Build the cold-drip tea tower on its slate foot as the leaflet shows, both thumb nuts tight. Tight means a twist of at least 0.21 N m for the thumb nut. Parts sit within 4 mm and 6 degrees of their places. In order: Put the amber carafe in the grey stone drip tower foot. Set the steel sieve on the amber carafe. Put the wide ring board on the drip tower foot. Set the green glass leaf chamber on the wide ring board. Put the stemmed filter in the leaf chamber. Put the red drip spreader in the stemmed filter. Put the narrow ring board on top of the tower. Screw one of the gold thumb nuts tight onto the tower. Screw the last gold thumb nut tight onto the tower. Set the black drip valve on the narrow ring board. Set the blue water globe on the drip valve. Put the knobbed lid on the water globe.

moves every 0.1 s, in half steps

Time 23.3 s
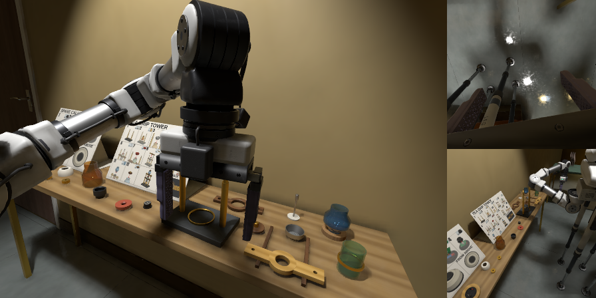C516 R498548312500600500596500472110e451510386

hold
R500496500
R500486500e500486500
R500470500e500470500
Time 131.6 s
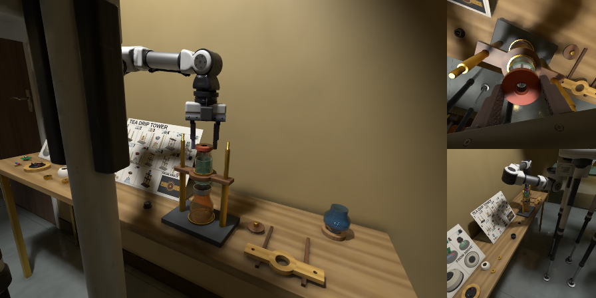C516 R490545398500600500599500515053e405484431

R500504500
hold
R498504500
R500504500
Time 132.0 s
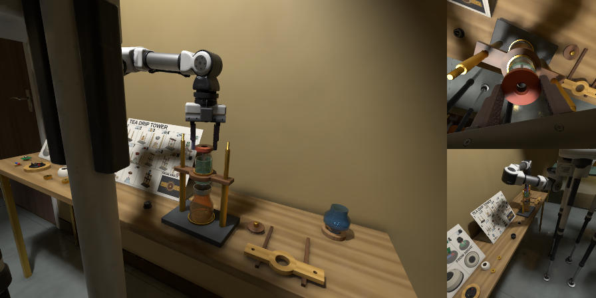C516 R490545398500600500599500515053e405485431

R500506500
R500506500
R500508500
R500510500
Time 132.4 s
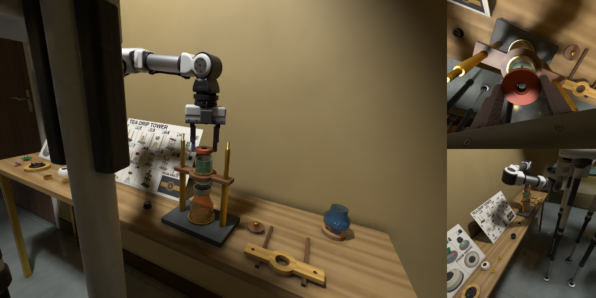C516 R490547398500600500599500515053e405485431

R500510500
R500508500
R500508498
R500510498
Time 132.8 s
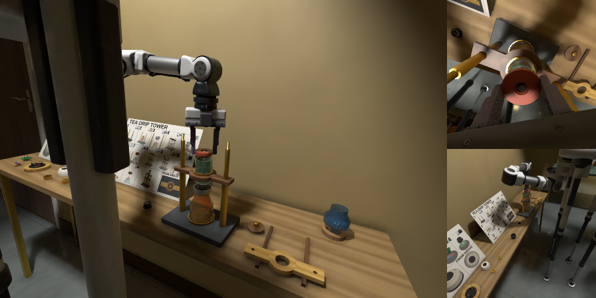C516 R490549398500600500599500515053e405486432

R500508500
R500506500
R500506500
R500506500
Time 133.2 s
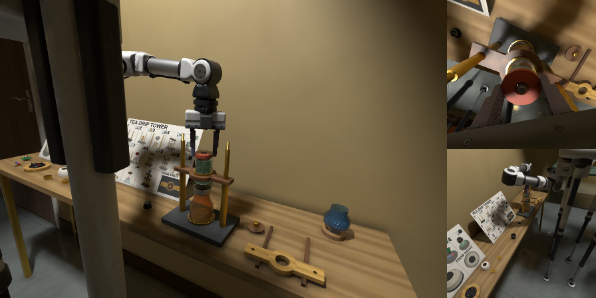C516 R490550398500600500599500515053e406487432

R500504500
R500504500
hold
R500502500
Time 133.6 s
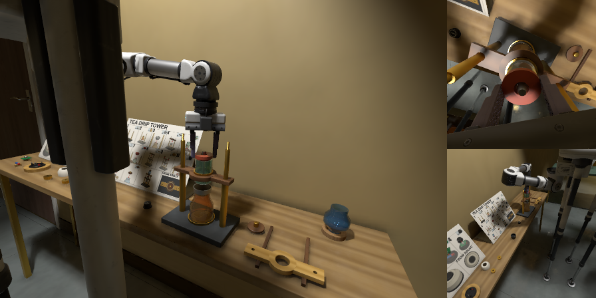C516 R490551398500600500599500515053e406487432

R500502500
R500504500
R500504500
R500504500
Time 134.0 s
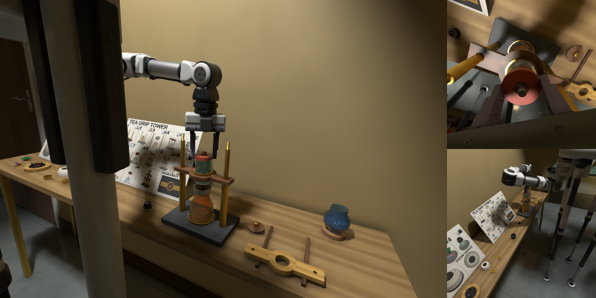C516 R490552398500600500599500515053e406487432

hold
R500504500
hold
R500500500
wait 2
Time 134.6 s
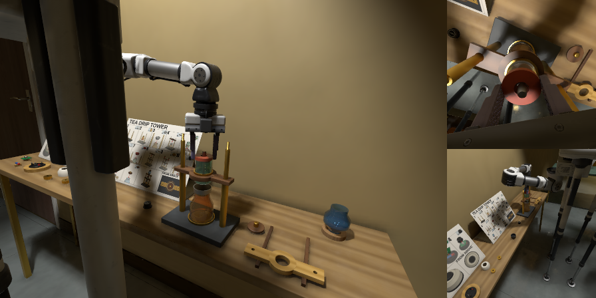C516 R490552398500600500599500515053e406487432

hold
hold
hold
R500500500500500500517
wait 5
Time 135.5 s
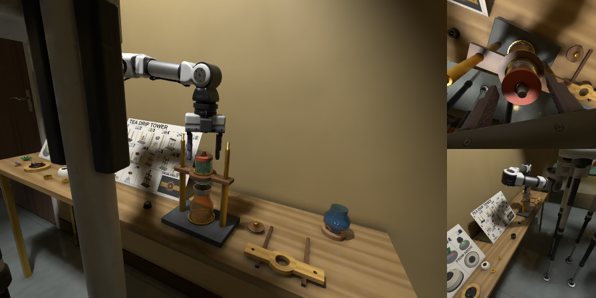C516 R490552398500600500599500515070e406487432

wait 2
R500492500
R500484500
R500470500
R500458500
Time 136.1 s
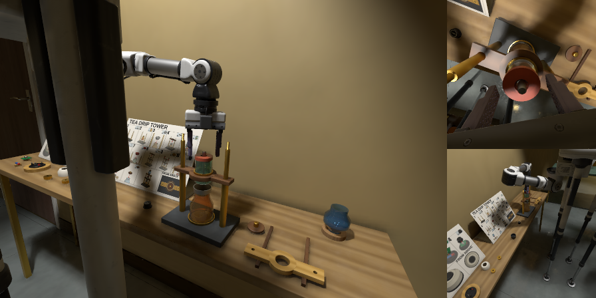C516 R490549398500600500599500515070e405486432

R500442500
R504430498498500500505
R522428488498496500500
R542438473500490500500
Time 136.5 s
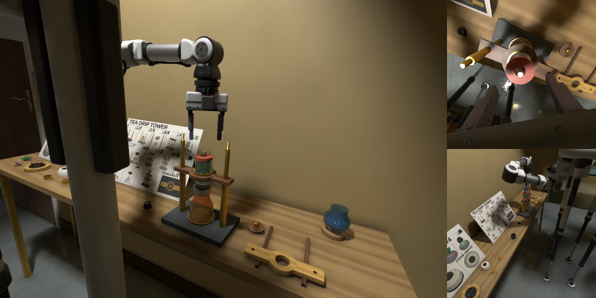C516 R491536397501600499599499516070e406480430

R563462459500486500500e592480518
R575486451500482500506e612496524
R581498449500480500500e624512522
R581500447500480500503
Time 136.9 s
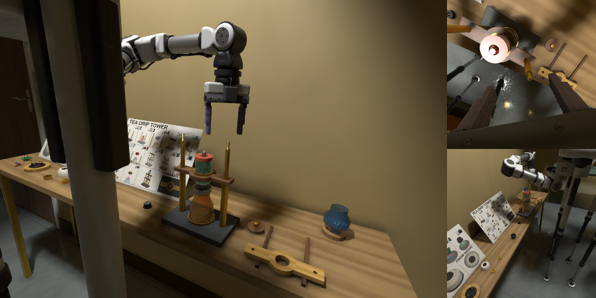C516 R506531388500600500596500528078e428478434

R579500445500482500500e616506502
R579500447500480500503e614512496
R579506447500480500500
R579512447500480498503
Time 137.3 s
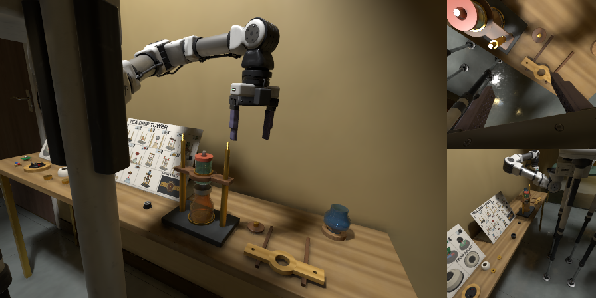C516 R522531377499600500591501541084e451478433

R573524449500480498500e590498476
R567542453500482498500e590536484
R555562459500488498500
R543578463500492498500e564548487
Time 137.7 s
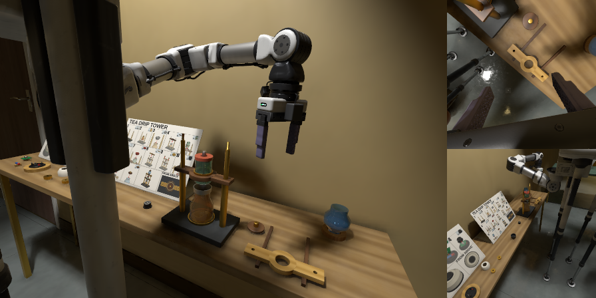C516 R536539367500600500585500552087e470482429

R533582471500494500500
R526586476498496500500
R522582480500496498500
R516578482500496498504
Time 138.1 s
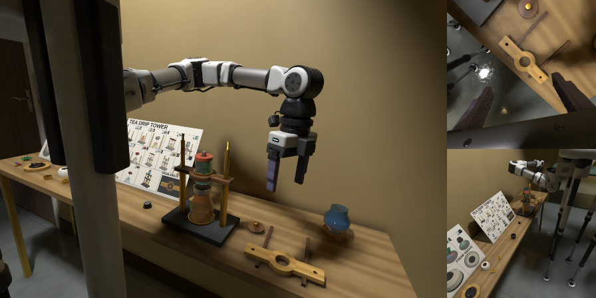C516 R542557362500600500583500556087e479491427

R514566484500496498500
R514556488500496500500
R510544490500498500497
R508534492500498500500
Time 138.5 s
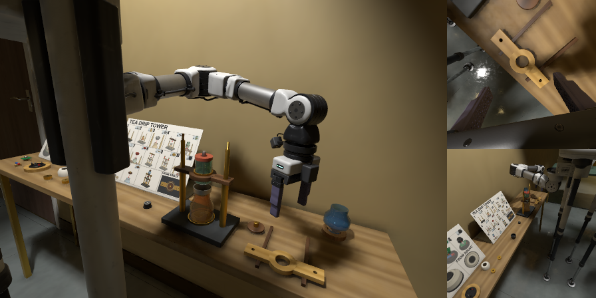C516 R545569359500600500582500558091e484496425

R506522494
R504516498
hold
hold
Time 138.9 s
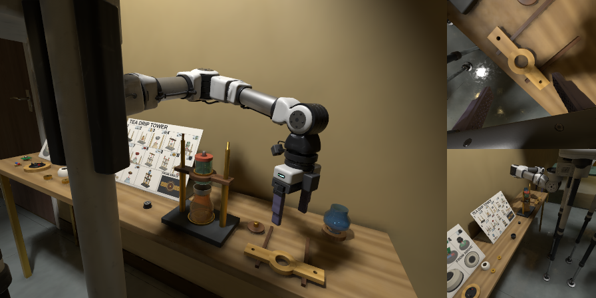C516 R546572359500600500581500558088e486498424

hold
R500506498
R500514500
R500524500
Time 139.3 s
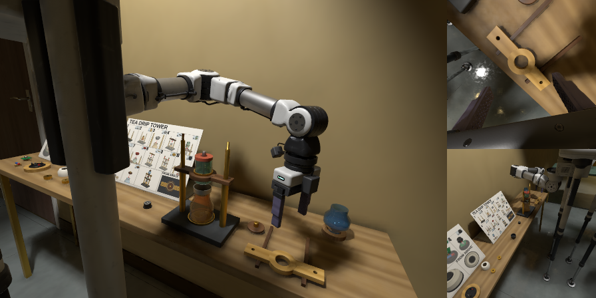C516 R546574358500600500581500558088e486499424

R500532500
R500540498
R500542498
R500538500
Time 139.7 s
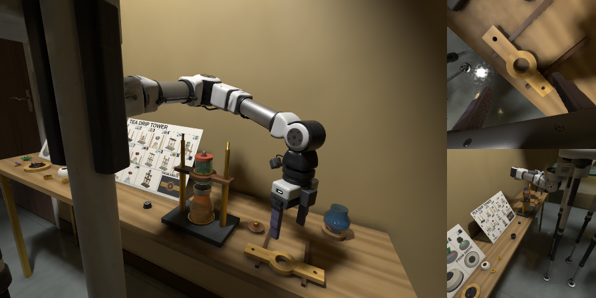C516 R546582358500600500581500558088e487503424

R500530500
R500520500
R500512500
R500506500
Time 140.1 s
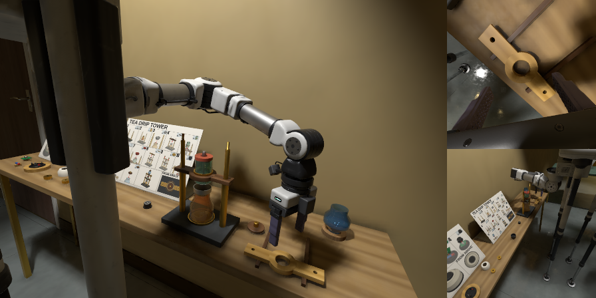C516 R546586358500600500581500558088e488505424

hold
hold
hold
Re504466494
Re510434484
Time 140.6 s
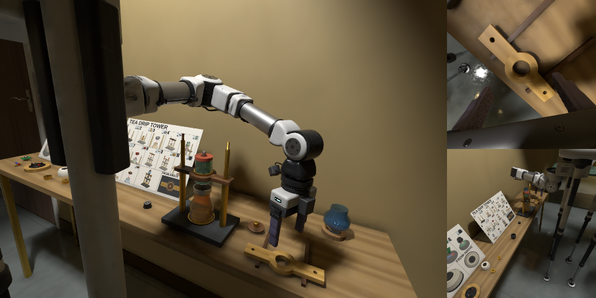C516 R546586358500600500581500558088e488503423

Re514418476
Re513418472
Re513420468
Re511426464
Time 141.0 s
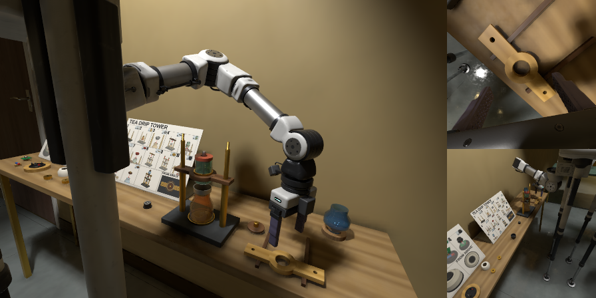C516 R546586358500600500581500558088e491487417

R500500500e511430460
Re509438460
hold
hold
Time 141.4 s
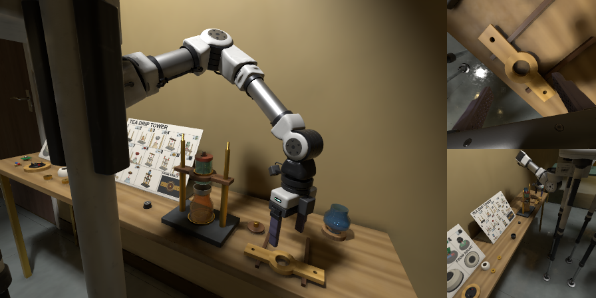C516 R546586358500600500581500558088e493475410

hold
R500504500
R500510500e500514508
R500518500e502528514
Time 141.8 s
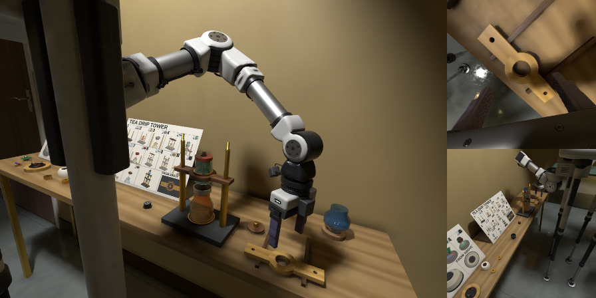C516 R546588358500600500581500558088e493476411

R500528502e504536516
R500536500e506546518
R500544500e506556518
R500548500
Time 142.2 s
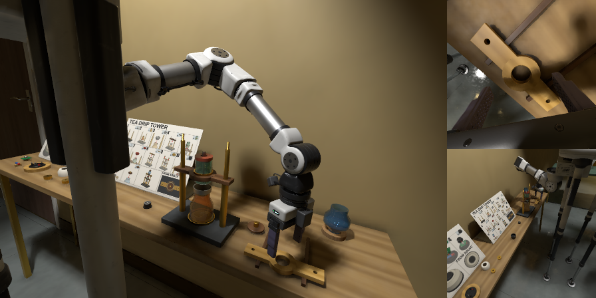C516 R546595358500600500581500558088e495486414

R498548500500500500503
R498540498
R498536500
R500530502
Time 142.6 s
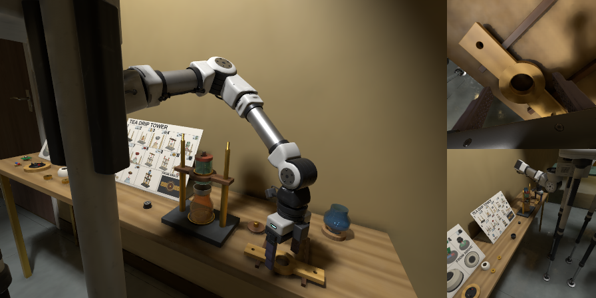C516 R545604358500600500581500558088e497492414

R500524500500500498503
R500516500500500498503
R500510500500500500503
R500504500500500500496
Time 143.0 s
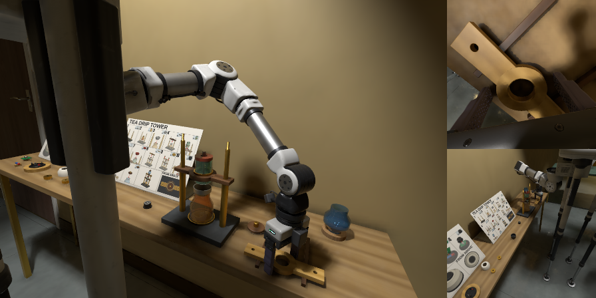C516 R545607358500600500581500558091e498495414

hold
hold
R500500500500500500506
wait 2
R500500500500500500469
hold
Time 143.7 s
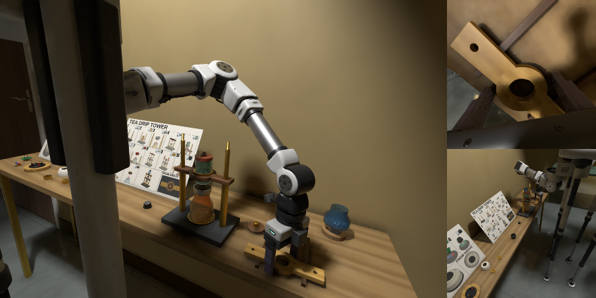C516 R545607358500600500581500558087e498495414

hold
hold
hold
hold
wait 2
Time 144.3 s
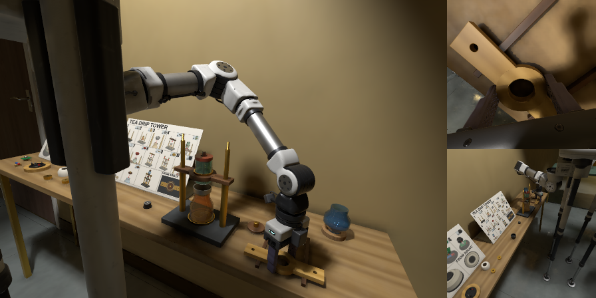C516 R545607358500600500581500558067e498495414

R500494500
R500484500
R500472500
R500462500
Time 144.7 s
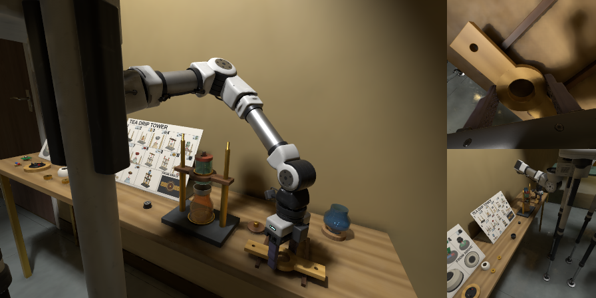C516 R545603358500600500581500558067e497493414

R502448500
R502436500e486456502
R500424502e480458508
R500416500e470474519
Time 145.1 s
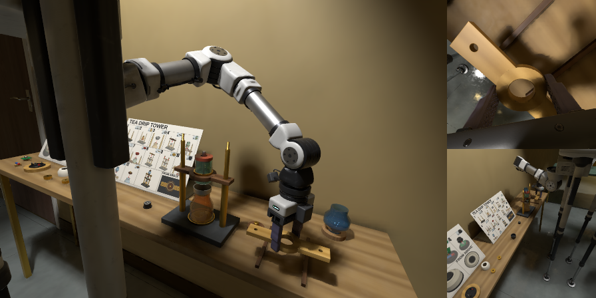C516 R545589358501600500581499558067e493485415

R500414502
R500414502e468482519
R498412502e470488519
R496416500e472500523
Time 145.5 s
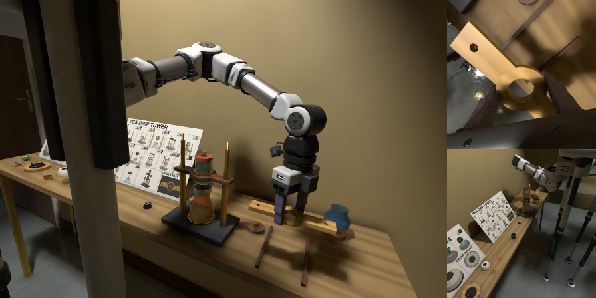C516 R545571359501600500581499558067e487481419

R496416504e474500518
R494414506
R492414510500502502500e474496514
R492414512e476498514
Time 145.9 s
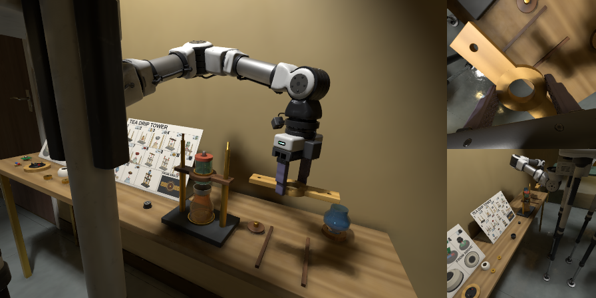C516 R544553360500600500582500557067e481479422

R490416512e478500514
R490414512500502500500e480500512
R484416514
R480422518500502500500
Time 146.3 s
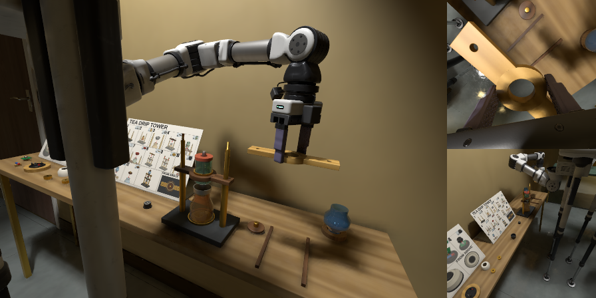C516 R541536363500600500582500557067e476479425

R467434529
R451450537500502500500e442490523
R437472545
R431490549500502502500
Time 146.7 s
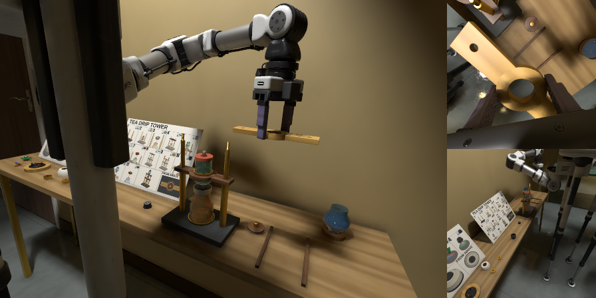C516 R530527371501600500583499556067e464476429

R429498549
R429500549
R427500551
R427502551
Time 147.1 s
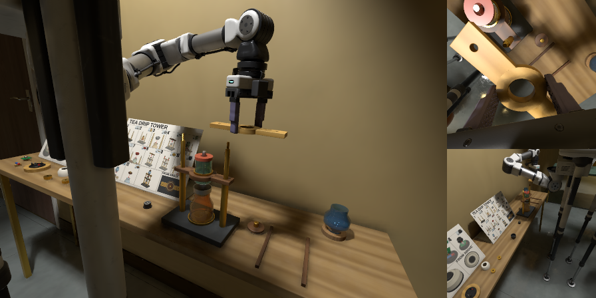C516 R515527381500600500583500555067e446479435

R429500549e400508508
R429500549
R429498547500502500500
R431500547
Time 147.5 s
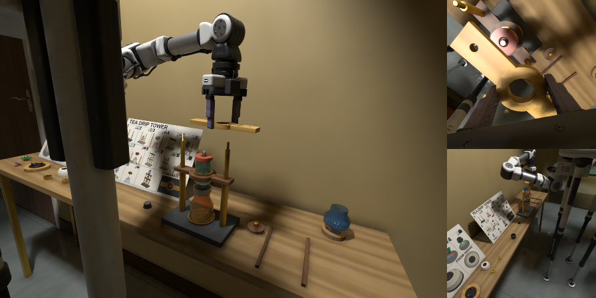C516 R501527391501600499584499554067e425482436

R439502545
R447506539
R458518527e440502485
R472530519e452484481
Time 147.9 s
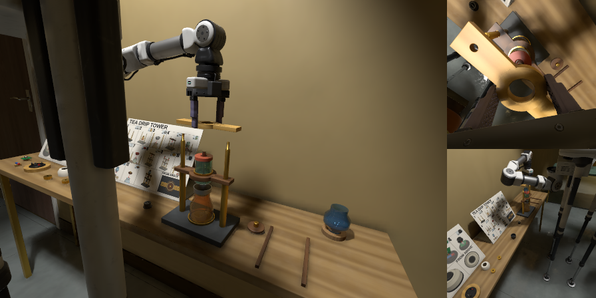C516 R490529398500600499584500554067e409487434

R486534508
R496530502
R500522502
R500514502
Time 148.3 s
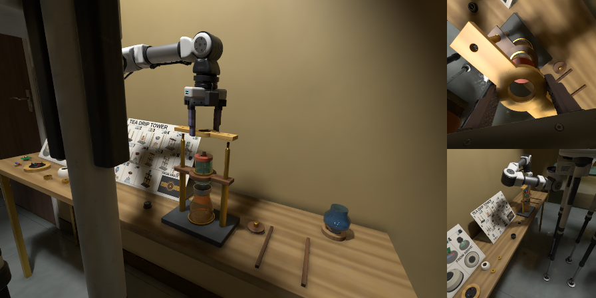C516 R489535399500600499584500554067e406487433

R500506500
hold
hold
R500502500
R500504500502502502500
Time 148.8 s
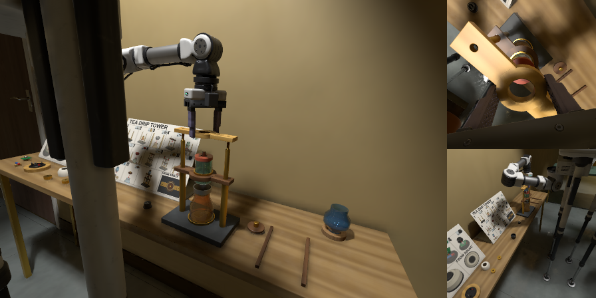C516 R489536399500600500584500554067e406488433

hold
R500502498
R500502500
hold
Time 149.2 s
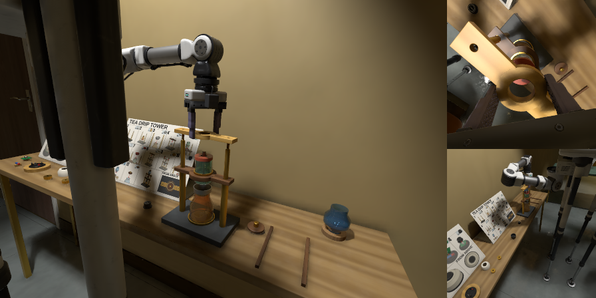C516 R489536399500600500584500554067e406487433

hold
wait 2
R500500498
R500502498500498500500
hold
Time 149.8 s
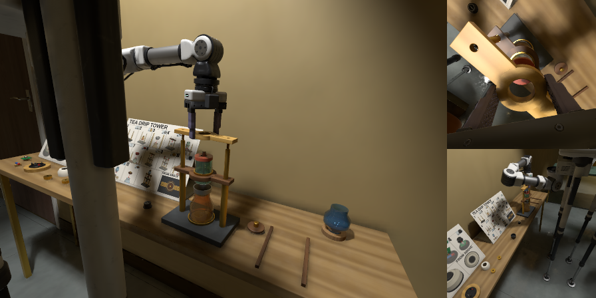C516 R489536399500600500584500554067e406487433

R500502500
hold
R500502500
R500502500
R500502500
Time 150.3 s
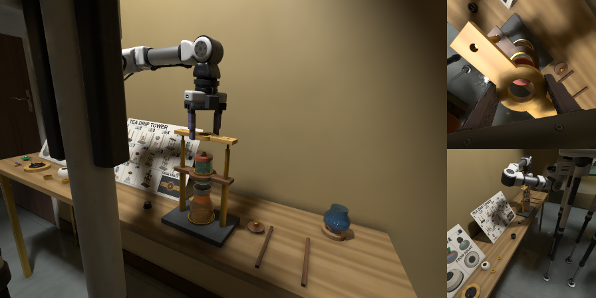C516 R489537399500600500584500554067e406487433

R500502500
R500502500
R500502500
R500504500
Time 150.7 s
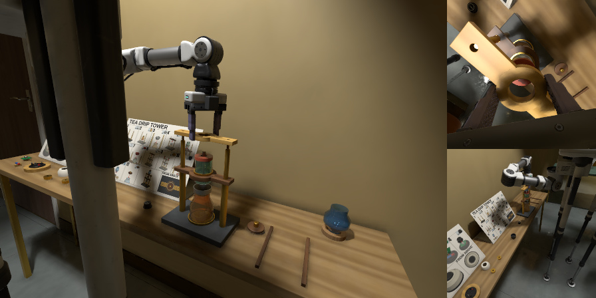C516 R489538399500600500584500554067e406488433

R500504500
R500506500
R500506500
R500506500
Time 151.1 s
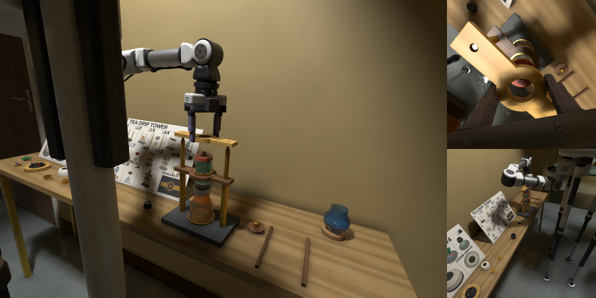C516 R489539399500600500584500554067e406488433

R500506500
R498508500
R498508500
R500506500
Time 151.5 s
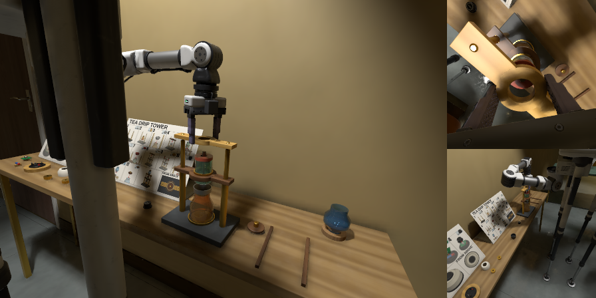C516 R489540399500600500584500554067e406489433

R500506498
R500506498
R500506500
hold
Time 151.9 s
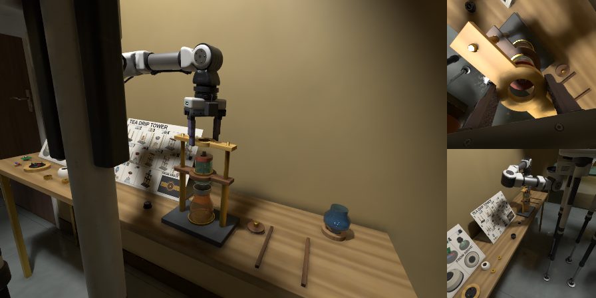C516 R489542399500600500584500554067e406489433

R500504500
R500504500
R500504500
hold
R500500500
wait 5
R500500500500500500514
hold
hold
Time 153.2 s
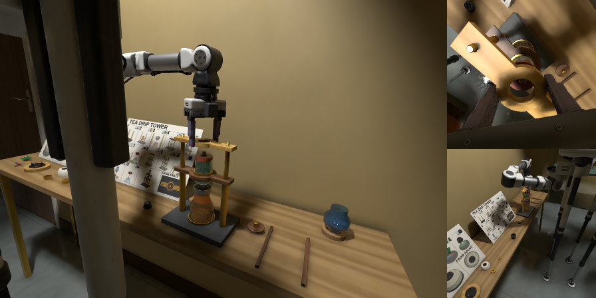C516 R489542399500600500584500554067e406490433

hold
hold
hold
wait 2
R500492500
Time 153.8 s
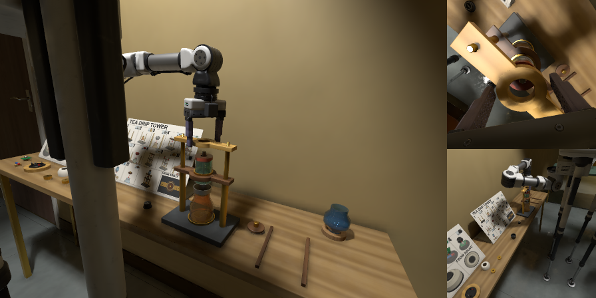C516 R489542399500600500584500554081e406490433

R500480500500498500500
R498464500500496500500
R494452502500492500503
R482450512500486500500
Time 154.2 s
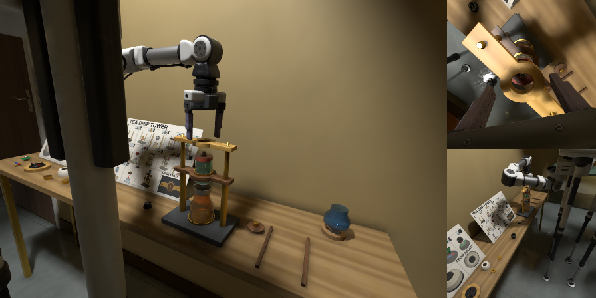C516 R489535399500600500582500557081e405486432

R468458521500480500495
R451476531500472500500
R441492535500464500492
R433500539500460500500
